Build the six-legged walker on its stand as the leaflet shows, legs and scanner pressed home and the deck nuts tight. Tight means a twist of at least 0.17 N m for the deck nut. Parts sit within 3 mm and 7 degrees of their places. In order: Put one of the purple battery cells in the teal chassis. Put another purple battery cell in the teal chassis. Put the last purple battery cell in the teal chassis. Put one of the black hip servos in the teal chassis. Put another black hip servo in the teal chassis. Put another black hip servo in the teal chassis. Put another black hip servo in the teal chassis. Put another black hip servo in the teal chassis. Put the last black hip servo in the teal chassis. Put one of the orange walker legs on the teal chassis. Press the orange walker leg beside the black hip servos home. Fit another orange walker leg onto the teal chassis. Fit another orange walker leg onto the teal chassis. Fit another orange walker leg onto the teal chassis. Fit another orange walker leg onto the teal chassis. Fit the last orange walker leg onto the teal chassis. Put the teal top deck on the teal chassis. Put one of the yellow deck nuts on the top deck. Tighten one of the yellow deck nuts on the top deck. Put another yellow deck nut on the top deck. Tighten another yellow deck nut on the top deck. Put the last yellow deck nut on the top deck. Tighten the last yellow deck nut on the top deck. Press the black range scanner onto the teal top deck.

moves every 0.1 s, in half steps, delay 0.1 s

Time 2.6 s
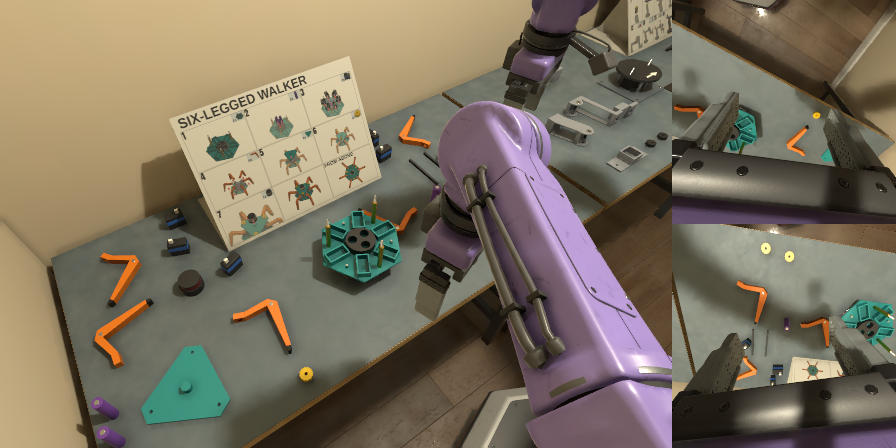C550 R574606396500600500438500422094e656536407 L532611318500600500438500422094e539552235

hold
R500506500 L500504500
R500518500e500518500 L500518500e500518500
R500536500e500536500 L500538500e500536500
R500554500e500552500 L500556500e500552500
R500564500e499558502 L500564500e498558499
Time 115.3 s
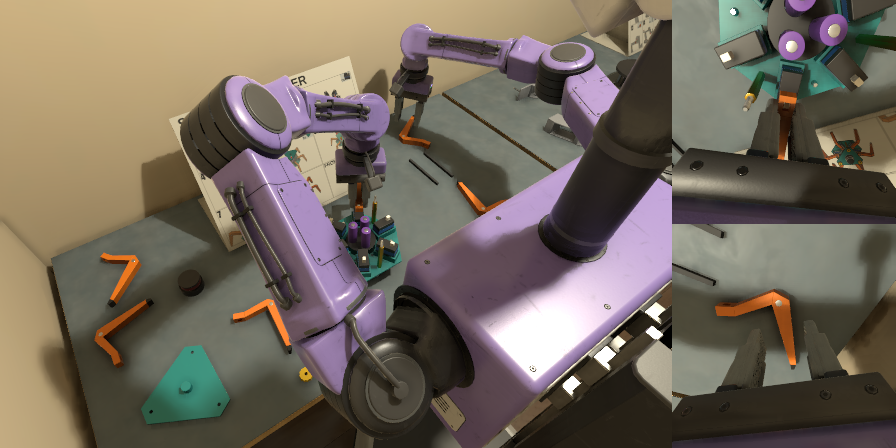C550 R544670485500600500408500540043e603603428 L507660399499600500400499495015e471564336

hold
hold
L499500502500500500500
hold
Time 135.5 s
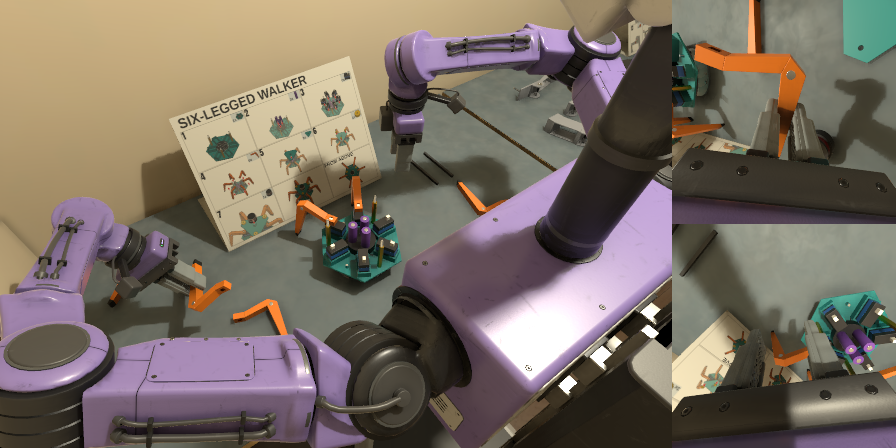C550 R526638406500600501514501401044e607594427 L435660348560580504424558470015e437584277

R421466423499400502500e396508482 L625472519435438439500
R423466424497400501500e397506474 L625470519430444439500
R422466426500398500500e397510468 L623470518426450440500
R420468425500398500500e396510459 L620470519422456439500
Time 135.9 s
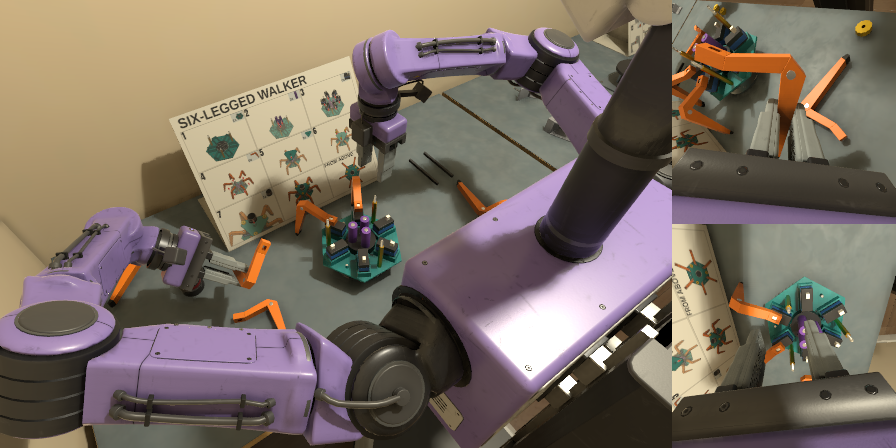C550 R512632393500600500569500427044e588595424 L457655351583556505466557426015e438581281

R420470425499400502500e395512450 L620468519418464439500
R421476423499404502500e397516443 L619470519416470438500
R424488427499412502500e412518443 L615470517415478440500
R443508444499440502500e439516457 L598474516425486448500
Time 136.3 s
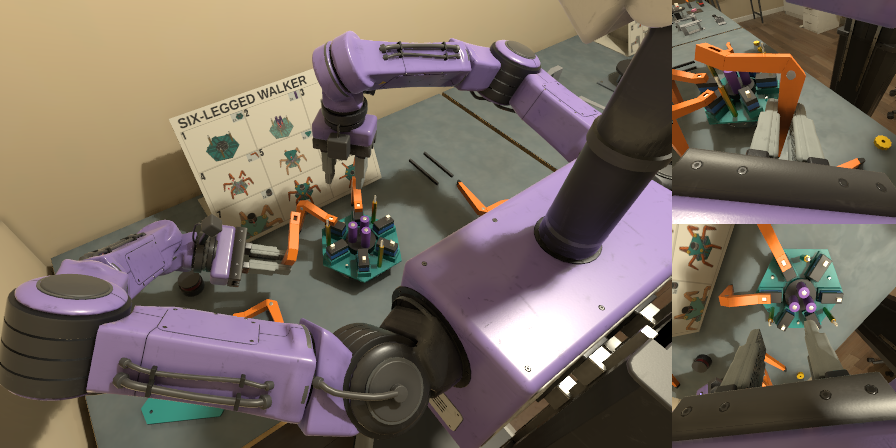C550 R498626380500600500598500480044e570596416 L478650354596526505500520402015e438581288

R463526466501470503500e466518475 L578478513441492458500
R484528486 L548486508463496474500
R495516496
L508498503495498496500
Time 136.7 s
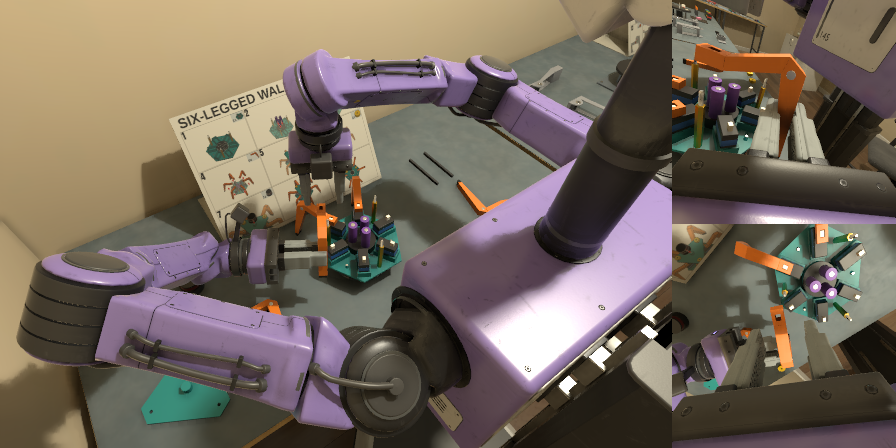C550 R490629372500600500600500507044e561599410 L492646356600502506506481402015e437583296

hold
hold
hold
hold
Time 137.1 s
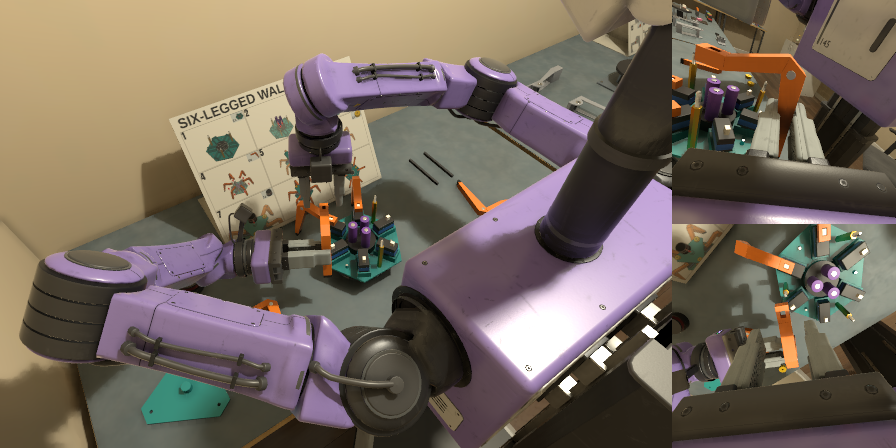C550 R490630372499600500600501506044e561600410 L493646357600501507507479403015e437584296

R501500503
R501500503
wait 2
R500522500498500499500
R500542500
R500554500
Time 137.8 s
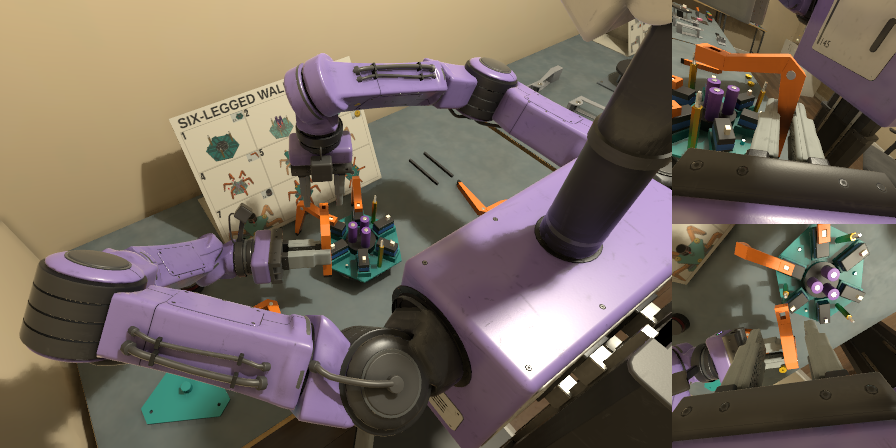C550 R490630373499600500600501506044e561600411 L493646357600501507507479403015e437584296

R502548501498500499500
R502530501
L501498498
hold
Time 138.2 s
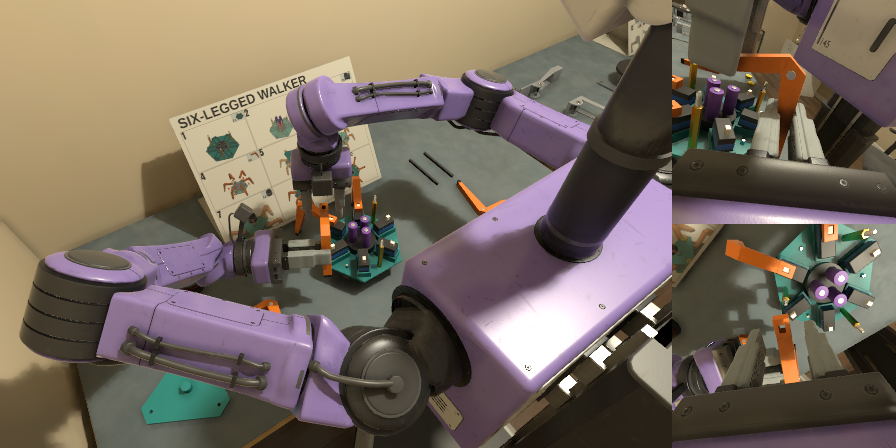C550 R490639373500600499600500506044e562606411 L493646357600501507507479403015e437584296

R501500498500500500463
L500500500
R500500500
hold
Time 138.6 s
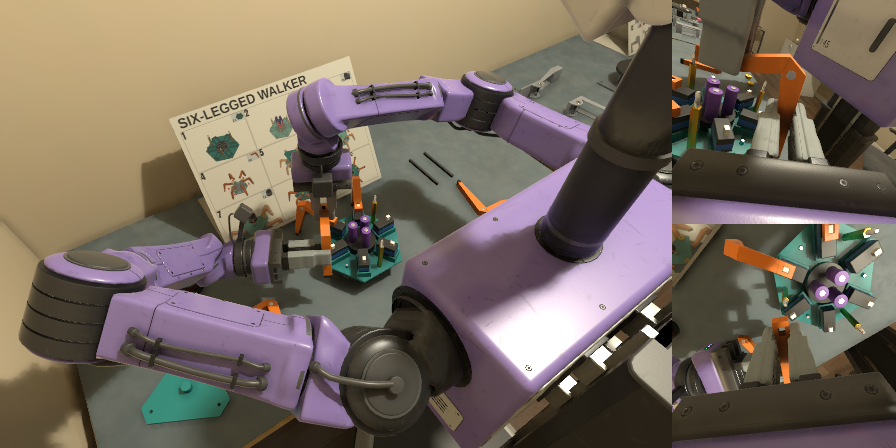C550 R490639373500600499600500506015e562606411 L493646356600501507507479403015e437584296

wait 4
R501500498
hold
hold
L500500500500500500521
hold
hold
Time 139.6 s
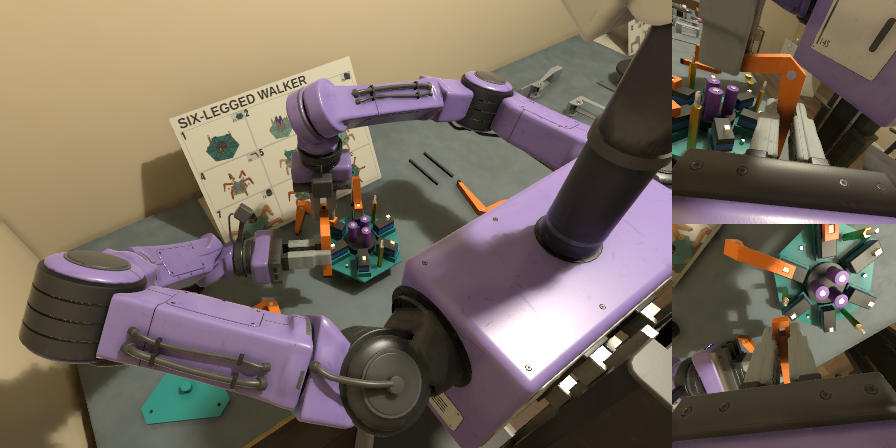C550 R490639372500600499600500506015e562606411 L493646357600501507507479403030e437584296

hold
L483502500503500503508
L451504500508500507500
L415512500522502521500
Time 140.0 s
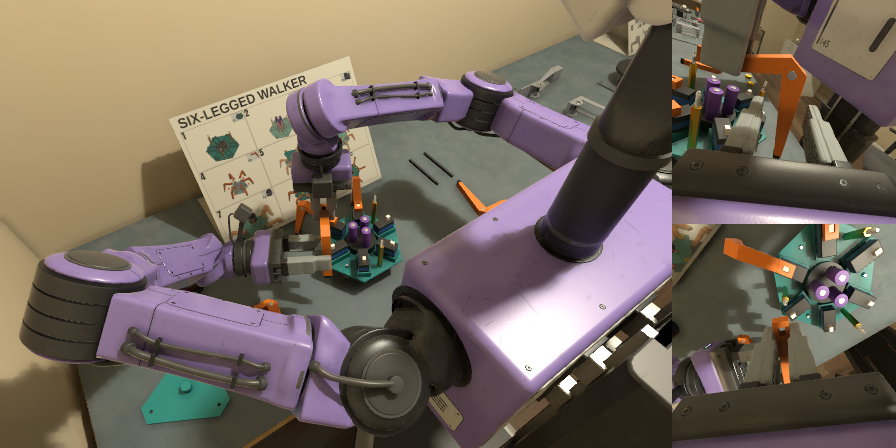C550 R490639372500600499600500506015e562606411 L493646357600501507507479402044e437584296

L389522501544506539500
R509492493e503500503 L375530505561512555500
R526482481e508488507 L370534509569518563500
R551494465e518494515 L367536510570524565500e501494496
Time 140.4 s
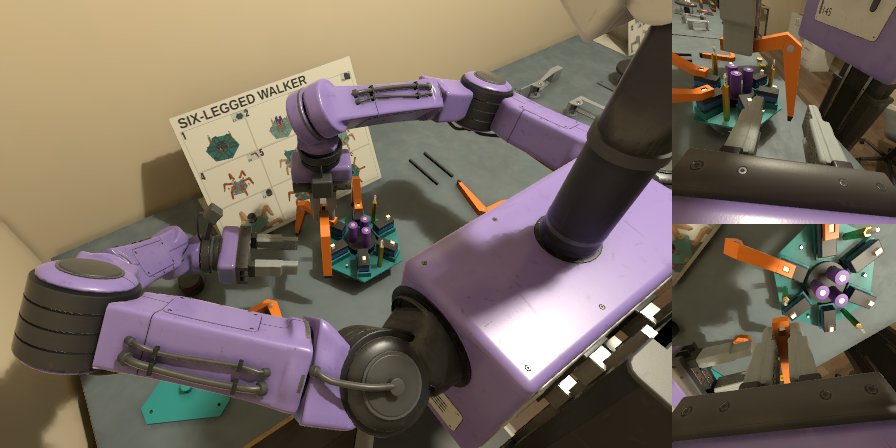C550 R491639372500600499600500506015e562606411 L476649357598518506506502400044e437583293

R576528448500502500500e528512523 L367536510568532566500e501494498
R585566441e533540522 L367538510565538568500e501496509
R579588443501502498500e528556516 L364538512561544566500e502498513
R559584459e520556509 L362538513555550566500e502500520
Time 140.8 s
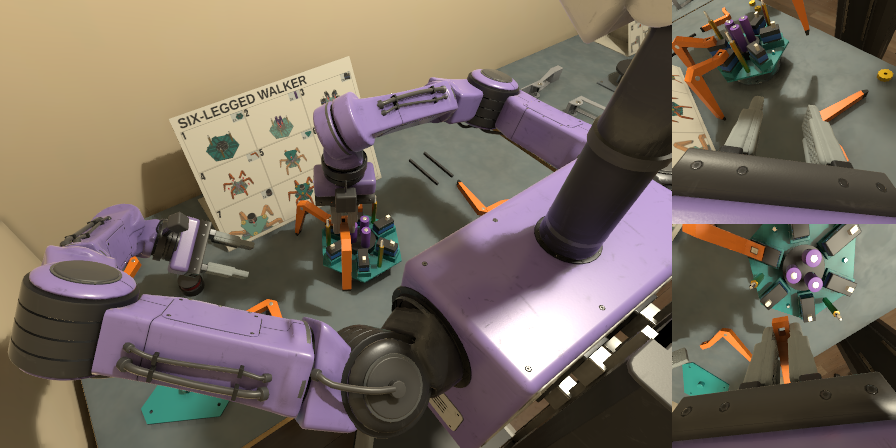C550 R501642365499600499600501506015e566608415 L452655359585552506482540410044e437582292

R534570476e514550503 L360536512551556565500
R514546490 L360536512547560565500
R506524496 L359534514541566565500
L357532513534568565500
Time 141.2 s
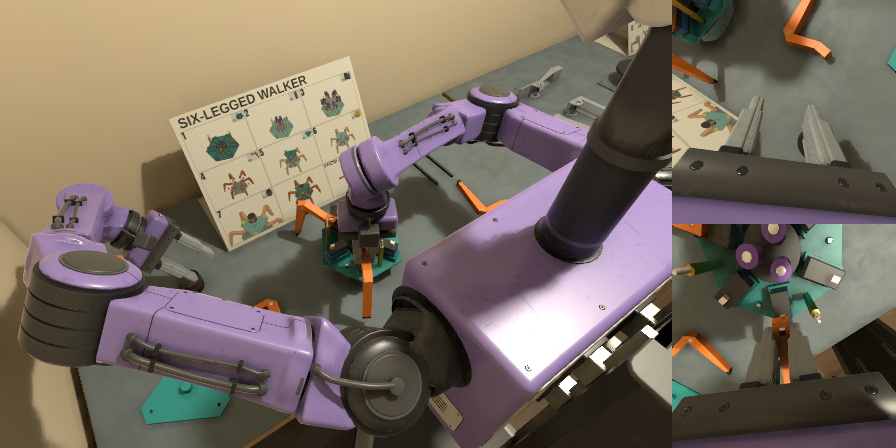C550 R509655359500600499600500505015e569617415 L428662361562579504439550438044e437583296

L357530513529572563500
L360528512522574563500
L363528511517574561500
L377522512510566555500
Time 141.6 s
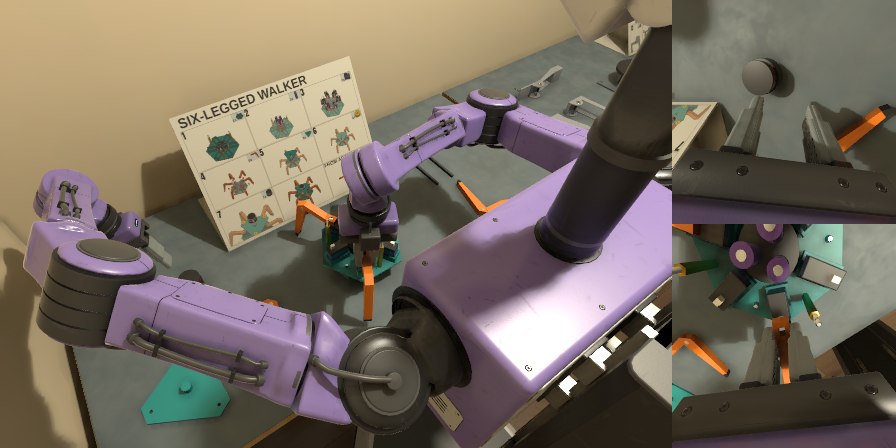C550 R509656359500600499600500505015e569617415 L404667363530595501407530479044e438586301

L401518510506554544500
L433510508502538530500
L466506505500520517500
hold
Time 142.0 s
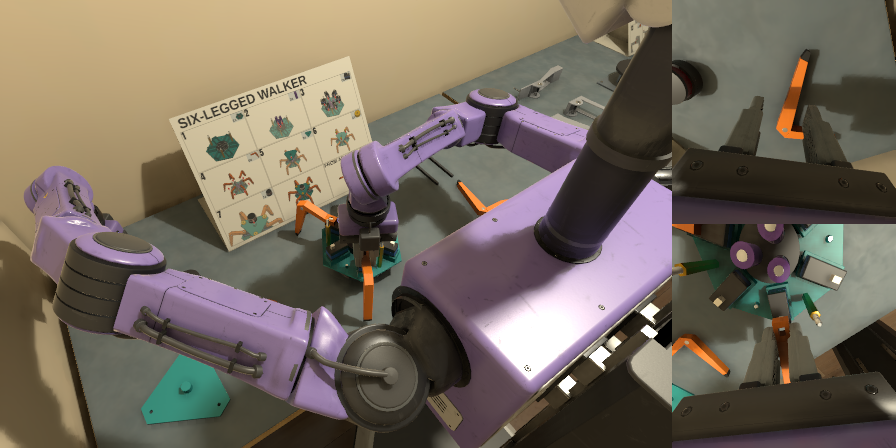C550 R509656359500600500600500505015e569617415 L386671364504600500401503514044e438589306

L497500501
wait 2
R500500500
R499500502
R499504502
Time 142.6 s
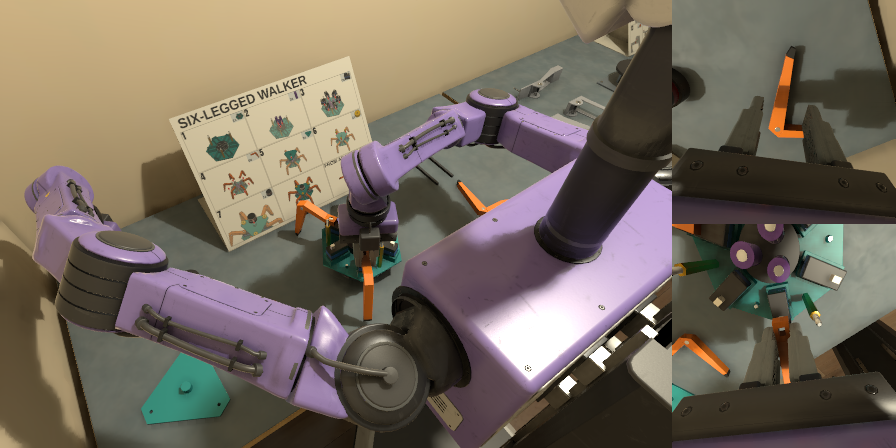C550 R509656359500600499600500505015e569617415 L384671364500600500401500517044e438589306

R499508502
R500512500
R500512500
R501514498
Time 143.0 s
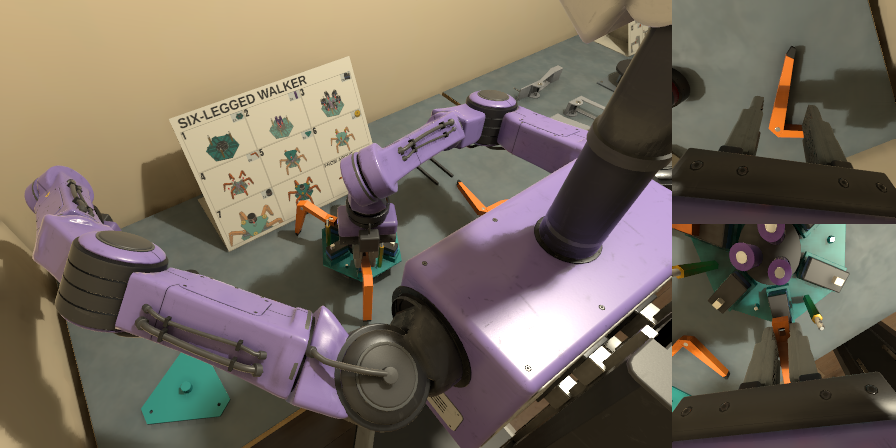C550 R509657359500600499600500505015e569618415 L384671364500600500401500517044e438589306

R501514498
R500514500
R500514500
R502514501
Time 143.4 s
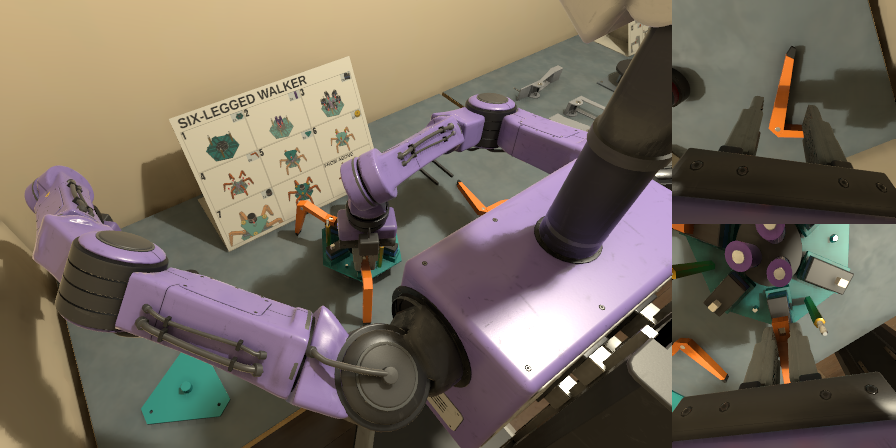C550 R509660359500600500600500505015e570620415 L384671364500600500401500517044e438589306

R500520500
R500524500
R500528500e506530496
R500500500500500500500
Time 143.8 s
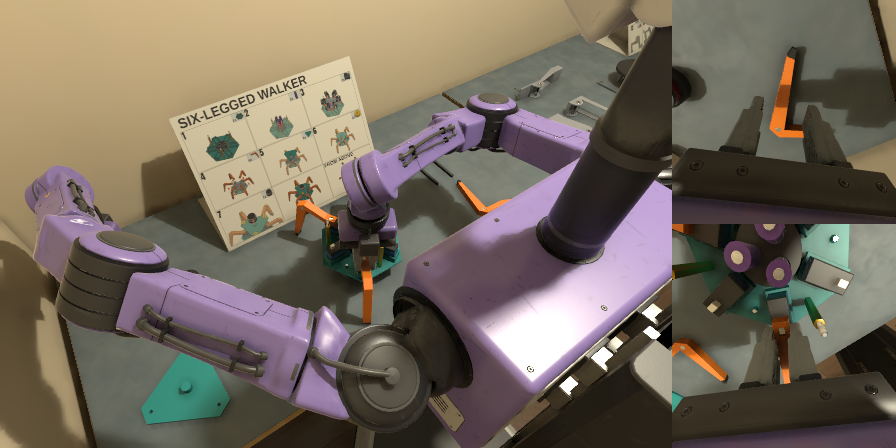C550 R509660359500600500600500505015e570620415 L384671364500600500401500517044e438589306

hold
hold
hold
hold
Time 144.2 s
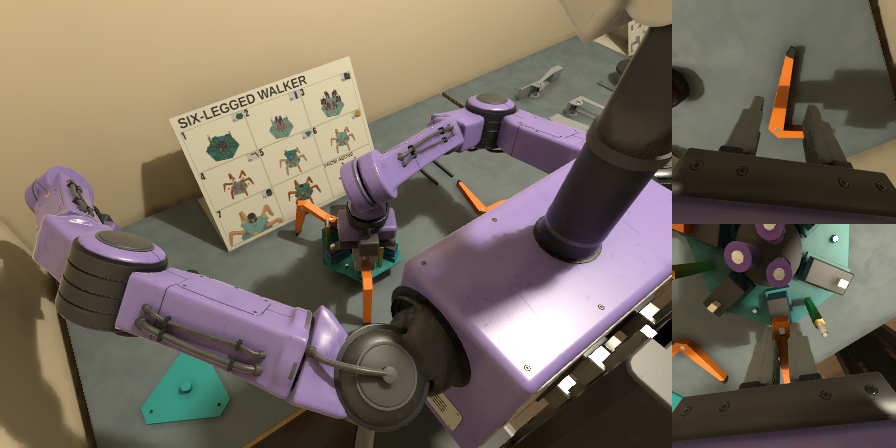C550 R509660359500600500600500505015e570620415 L384671364500600500401500517044e438589306

hold
R500500500498500499511 L502522501
R500496500 L504544499
R500476500 L504554499
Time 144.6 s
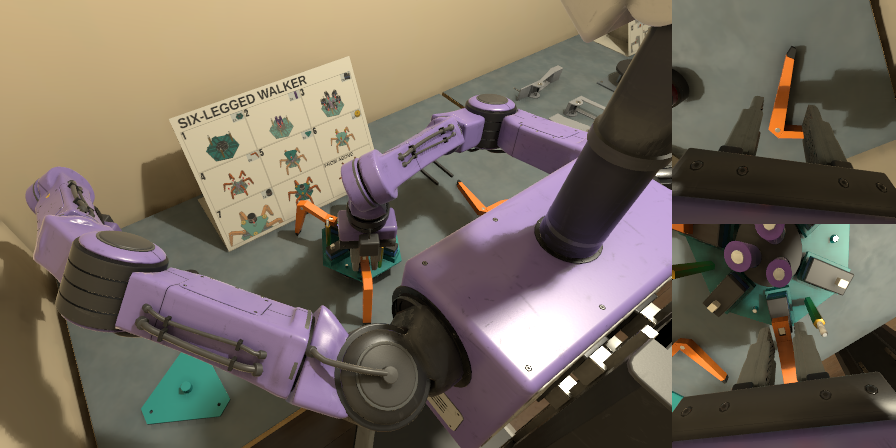C550 R509660359500600500600500505026e570620415 L384673364500600500401500517044e438589306

R500450500 L503548499
R501428498502500501500 L502532501
R501422498 L503520499
R501444498
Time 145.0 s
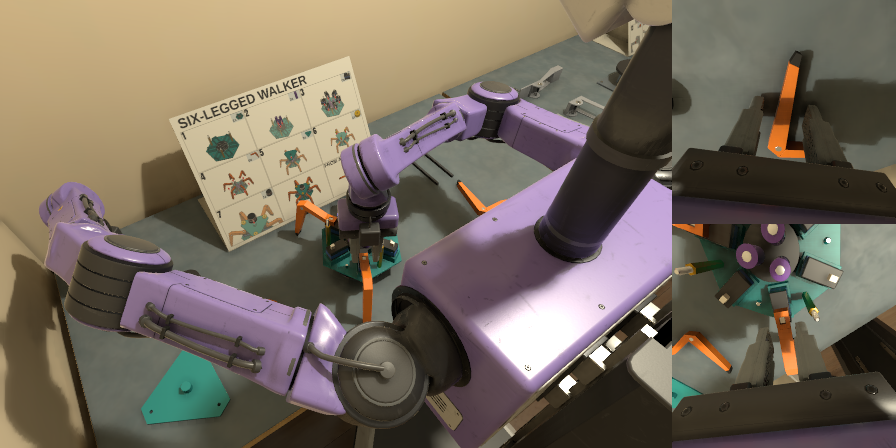C550 R509651359500600500600500505026e569614416 L385680364500600500401500517044e438593308

L500504500
L500502500
L500502500500498500464
hold
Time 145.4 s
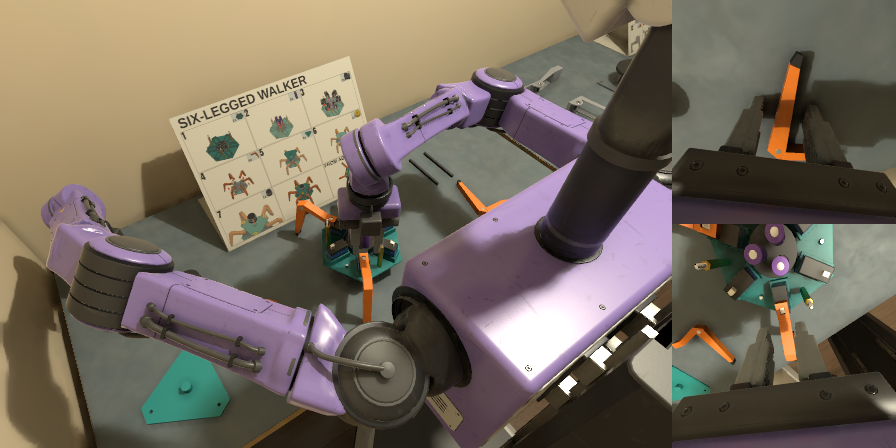C550 R509646359500600500600500505026e568608416 L385681364500600500401500517044e438594308

hold
hold
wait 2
R474478519500500500518e491494495 L505464498
R449454537e482482490 L520430492501502496500
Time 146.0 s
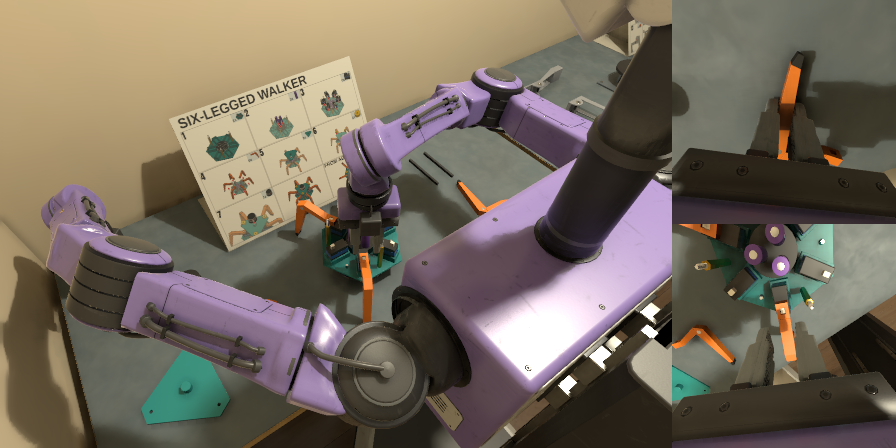C550 R509646359500600500600500505026e568608416 L385681364500600500401500516016e438594308

R423430556500498500500 L560408479504516478500
R417424560 L606412463505532455500
R426434554 L644430451511544438500
R443450541e478474479 L665448446516548429500e491502399
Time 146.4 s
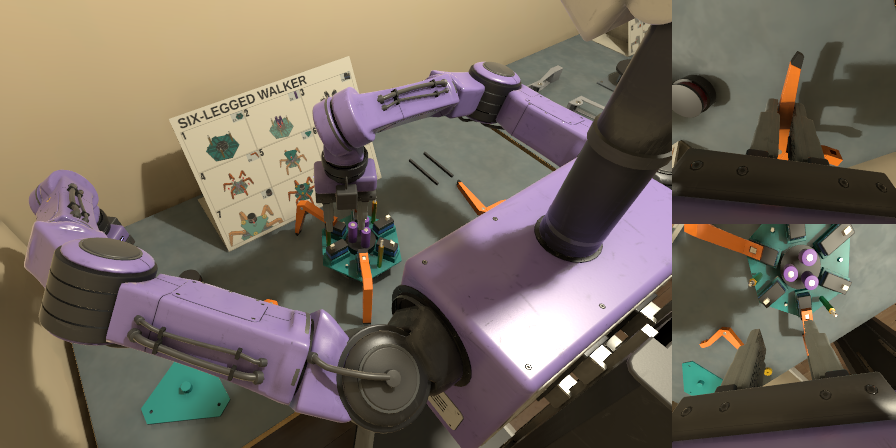C550 R498636367500600500600500506044e565602413 L393669361510599501403510523016e437585300

R468470525 L676462446522550425500e493520400
R485486512 L681464449529548425500e492536408
L682464460535546425500
L683462474539542427500
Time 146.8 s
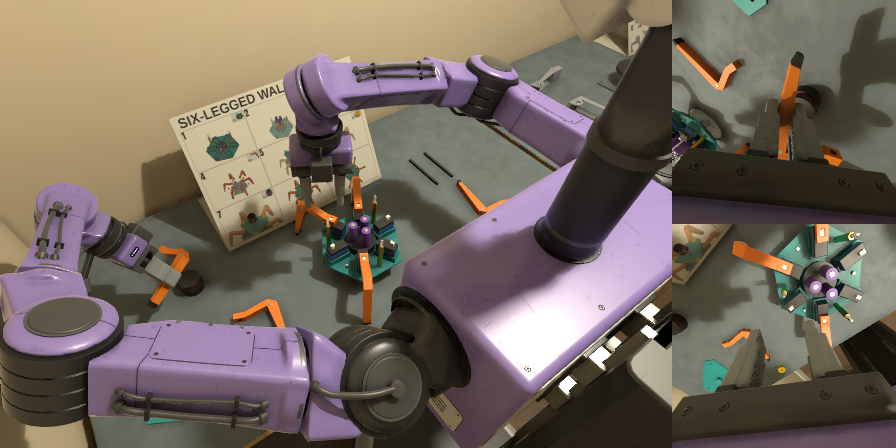C550 R491630372500600500600500506044e561599411 L422661352550587504425541552016e436587282

L683462492543538426500
L682462507547534427500
L679462521549528426500
L673460527553522428500
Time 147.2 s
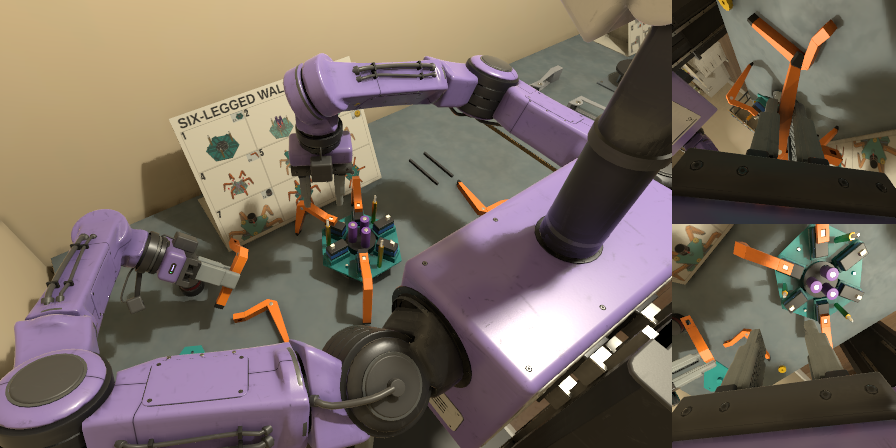C550 R491630372500600500600500506044e561599411 L454655350582557506461549578016e436593273

L663460532552516431500
L646464530549510439500
L617470524539504450500
L585478517530500464500
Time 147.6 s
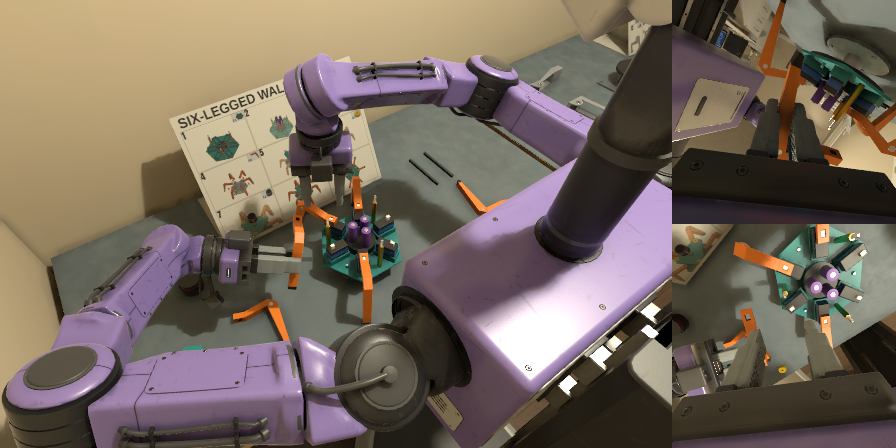C550 R491630372500600500600500506044e561599411 L482649354598518506489533594016e434598278

L547488510516498478500
hold
hold
L502498501
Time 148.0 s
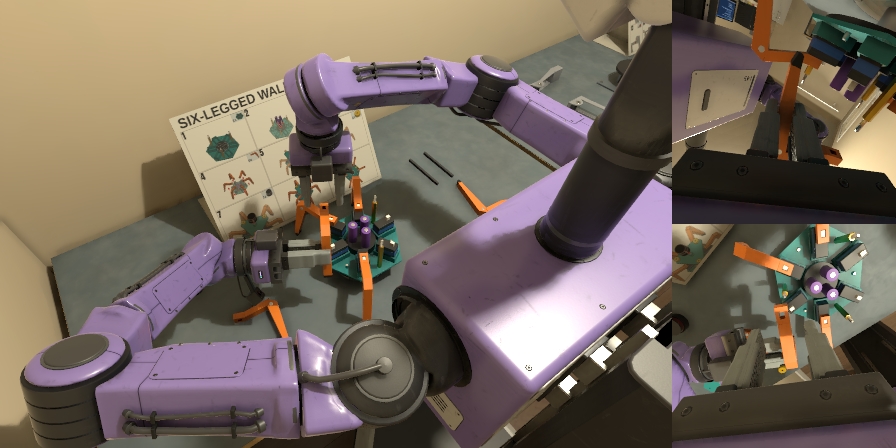C550 R491630373500600500600500506044e561599411 L493646357600500507494523597016e434601282

hold
R500504500
R500522500498500499500 L500500500
R500542500
R500552500
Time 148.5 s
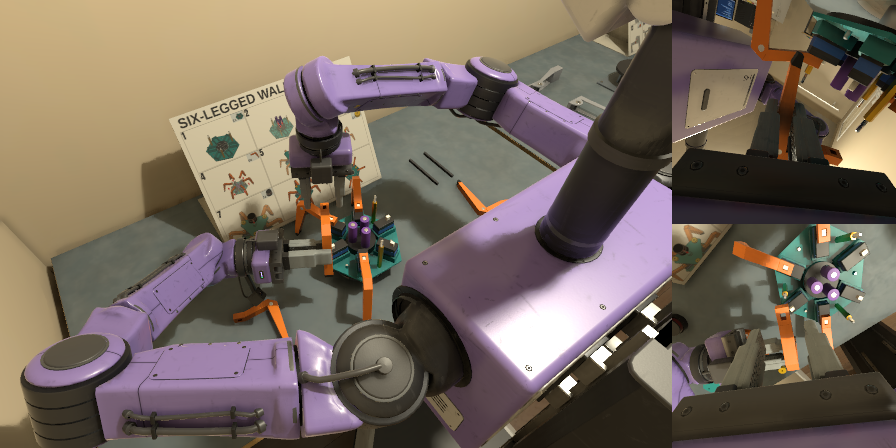C550 R490632372500600500600500506044e561599411 L493646357600500507493522597016e434601282

R502548501e502540505
R503530499e500530500
R501514498e500516500
hold
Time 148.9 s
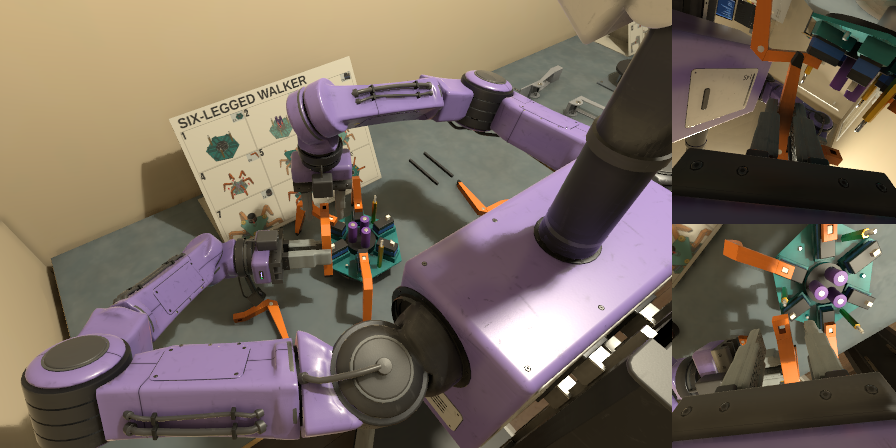C550 R491639373500600499600500506044e562606411 L493646357600500507493523597016e434602282

R500500500500498500463
hold
hold
hold
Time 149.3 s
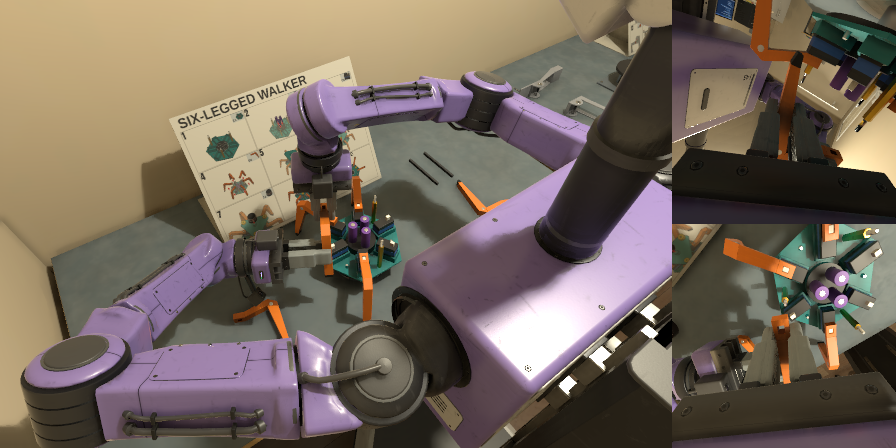C550 R491639372500600499600500507015e562606411 L493646357600500507493523597016e434602282

hold
hold
R500500500 L500500500502502501520
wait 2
L500500500500500500500
L484500498499500504500
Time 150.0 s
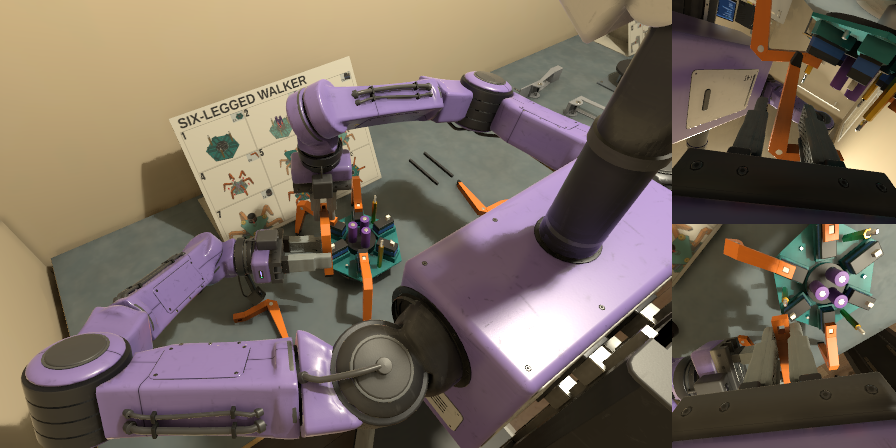C550 R490639373500600499600500507015e562606411 L493646357600500506494522597036e434602282

L454500499497498514500
L430502499496498537500
L420508499494500564500
R501496496500508500500 L419512501492500588500
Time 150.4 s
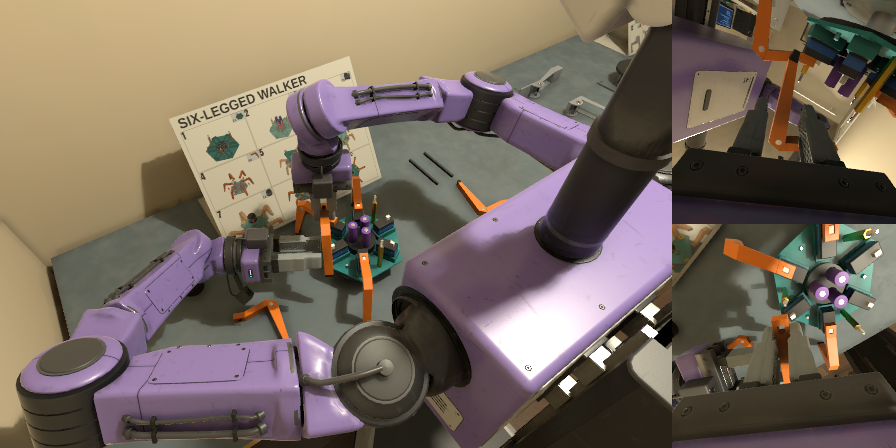C550 R490639373500600499600500507015e562606411 L487646357599508507491523597036e434600280

R503490491500522500500 L416512504492500601500
R505496487500544500500 L411508505492500606500e513452475
R503514484500572500500e502478501 L407504505492502606500
R503534486500594500500e505488504 L404502507492502606500
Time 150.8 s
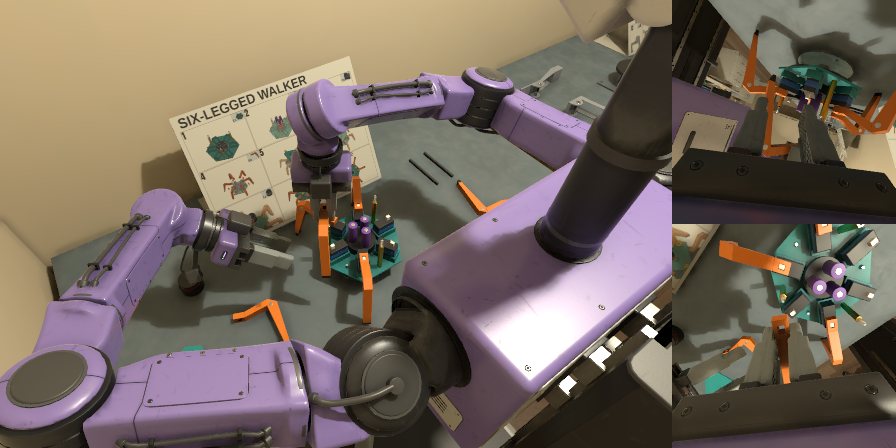C550 R491638371500600499600500496015e562604411 L473648357581559506480519596036e436592274

R502546488500606500500e505490504 L402498508492500606500
R501550490500604500500e507486505 L404494507494500602500
R503556491500600500500e502488501 L411492505495500594500
R501556492502578501500e500498500 L433490504496502573500
